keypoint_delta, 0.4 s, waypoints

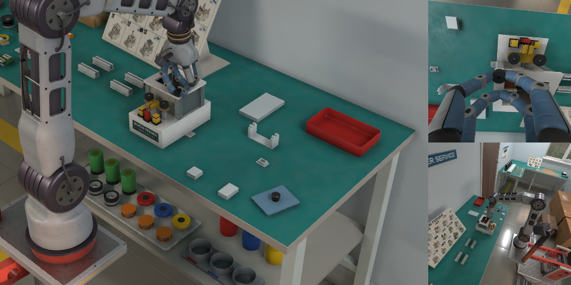R -64 947 1523, 4 100 6, -82 -1 58, 18, tips 18 -17 146, 18 16 146, -18 5 141, -18 -5 141. Base. Camera 1100, 1 59 80, 100 -2 0

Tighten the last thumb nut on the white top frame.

R502500498487500499521500493t500526488i500465481m500479488r500521488 B500500500
